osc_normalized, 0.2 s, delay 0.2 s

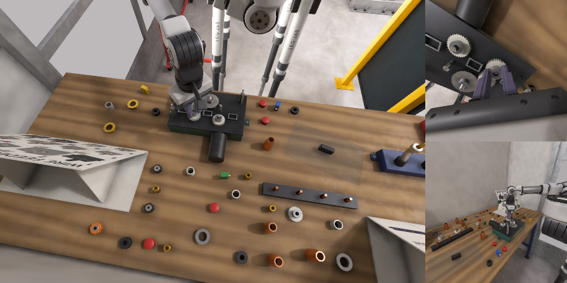R 559 -169 89, 1 0 -100, 71 -71 1, 21. Base. Camera 911 -53 609, -44 -7 -90, -16 99 0

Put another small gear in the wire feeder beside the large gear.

[0.001, 0.000, -0.028, 0.000, 0.000, 0.000, 0.79, 0.000, 0.000, 0.000]
